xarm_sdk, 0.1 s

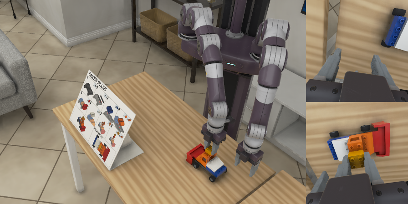R 471 146 127, 0 0 -100, -30 -95 0, 31. L 458 303 91, 0 0 -100, -30 -95 0, 66. Base. Camera 1410 420 1159, -66 -40 -63, -53 85 1
right.set_servo_cartesian([471.1, 146.1, 127.1, -180.0, -0.2, -17.7])
right.set_gripper_position(277)
left.set_servo_cartesian([458.3, 303.3, 90.5, 179.9, -0.3, -17.6])
left.set_gripper_position(596)
base.move(0.0, 0.0, 0.0)

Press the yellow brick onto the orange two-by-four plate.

right.set_servo_cartesian([468.5, 144.2, 115.8, -180.4, 0.2, -17.8])
right.set_gripper_position(171)
left.set_servo_cartesian([458.5, 303.5, 90.3, 179.9, -0.2, -17.6])
base.move(-0.1, 0.0, 0.0)
